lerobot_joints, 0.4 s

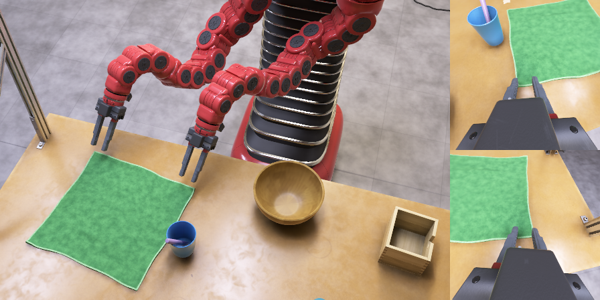R joints 53 18 -22 24 -19 -37 -24, 683 -487 56, 65 -17 -74, -25 -97 0, 30. L joints -69 22 26 15 11 -31 17, 714 -190 59, 65 -17 -74, -24 -97 1, 30. Torso joints 426. Camera 1541 177 1409, -56 -17 -81, -29 96 0
{"right_j1.pos": 53.0, "right_j2.pos": 17.9, "right_j3.pos": -22.2, "right_j4.pos": 23.6, "right_j5.pos": -19.3, "right_j6.pos": -36.9, "right_j7.pos": -24.3, "right_grip.pos": 38, "left_j1.pos": -68.9, "left_j2.pos": 22.1, "left_j3.pos": 26.3, "left_j4.pos": 15.3, "left_j5.pos": 10.9, "left_j6.pos": -31.1, "left_j7.pos": 17.0, "left_grip.pos": 38, "t1.pos": 425.8}

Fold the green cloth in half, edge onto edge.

{"right_j1.pos": 53.0, "right_j2.pos": 17.5, "right_j3.pos": -22.0, "right_j4.pos": 23.3, "right_j5.pos": -19.2, "right_j6.pos": -36.1, "right_j7.pos": -24.1, "right_grip.pos": 38, "left_j1.pos": -69.0, "left_j2.pos": 22.0, "left_j3.pos": 26.2, "left_j4.pos": 14.5, "left_j5.pos": 11.0, "left_j6.pos": -30.0, "left_j7.pos": 16.4, "left_grip.pos": 38, "t1.pos": 425.8}
